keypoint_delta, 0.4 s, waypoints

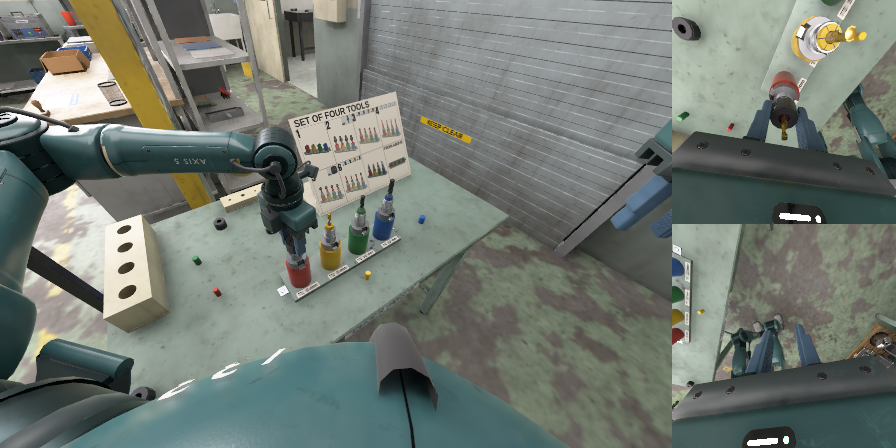R 391 213 209, 0 100 0, 95 -1 -32, 31. L -89 387 316, 0 100 -1, 74 0 -67, 33. Base. Head 12 46. Camera 1317, 0 72 70, 100 0 0

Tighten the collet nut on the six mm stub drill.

R500500500 L500500500508500493491500507 B500500500 E500500
